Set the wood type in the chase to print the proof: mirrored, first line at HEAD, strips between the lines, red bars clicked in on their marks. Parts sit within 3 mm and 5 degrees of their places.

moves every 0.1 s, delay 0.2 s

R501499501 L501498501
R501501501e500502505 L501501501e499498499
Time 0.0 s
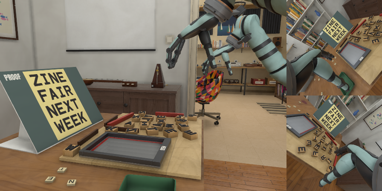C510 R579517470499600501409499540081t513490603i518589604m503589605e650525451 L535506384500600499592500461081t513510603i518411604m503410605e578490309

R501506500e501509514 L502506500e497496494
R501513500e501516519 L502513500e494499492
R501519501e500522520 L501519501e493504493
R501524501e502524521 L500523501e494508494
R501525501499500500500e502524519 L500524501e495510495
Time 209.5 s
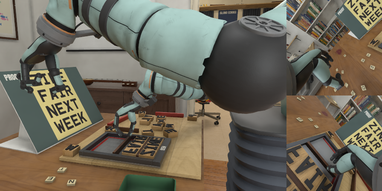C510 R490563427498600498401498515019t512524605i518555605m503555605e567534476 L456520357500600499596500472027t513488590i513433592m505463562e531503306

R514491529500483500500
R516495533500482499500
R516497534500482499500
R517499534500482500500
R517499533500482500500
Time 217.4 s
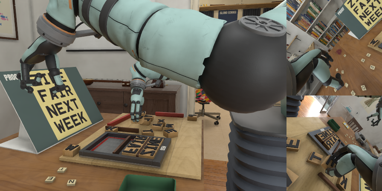C510 R500559455501600498474499403031t512517604i517561605m503561605e569518508 L456520357500600499596500472027t513488590i513433592m505463562e531503306

R480497462t500514497i500491498
R480497461
R480498463500501501500
R482500467
R487506475
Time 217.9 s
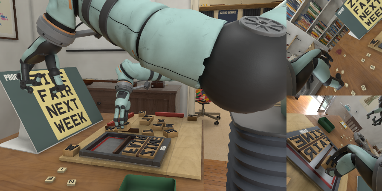C510 R487558433501600498474499404031t512517604i517561605m503561605e555514487 L456520357500600499596500472027t513488590i513433592m505463562e531503306

R492512483
R497516492
R501516499500501501500
R502513501
R502509502
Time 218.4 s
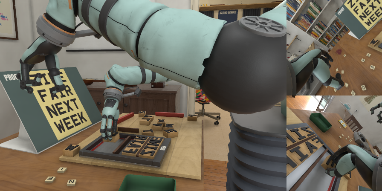C510 R480564420500600499473499404031t512517604i518561605m503561605e550510469 L456520357500600499596500472027t513488590i513433592m505463562e531503306

R502504501
R503501500
hold
R503498501
R503498501
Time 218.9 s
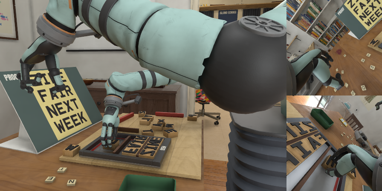C510 R480569420500600498472498404031t512517604i518561605m503561605e551511467 L456520357500600499596500472027t513488590i513433592m505463562e531503306

hold
hold
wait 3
R503498501
R504497502
hold
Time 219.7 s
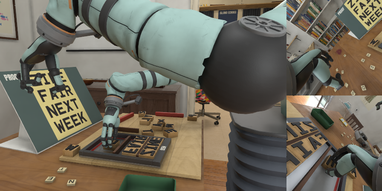C510 R481569420500600499472499404031t512517604i518561605m503561605e551512467 L456520357500600499596500472027t513488590i513433592m505463562e531503306

hold
hold
R503499501
R504499501
R505499501
R506499500
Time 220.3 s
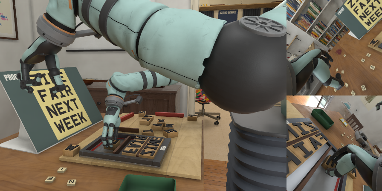C510 R481569420500600499472499404031t512517604i518561605m503561605e551512469 L456520357500600499596500472027t513488590i513433592m505463562e531503306

R506498500
R506498500
R506498500
R506498499
R506498499
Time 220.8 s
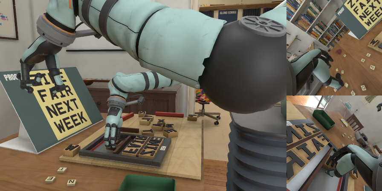C510 R483570420500600499472499404031t512517604i518561605m503561605e553514471 L456520357500600499596500472027t513488590i513433592m505463562e531503306

R506498499499500500500
R506498499
R507498500
R507498500
R505498499
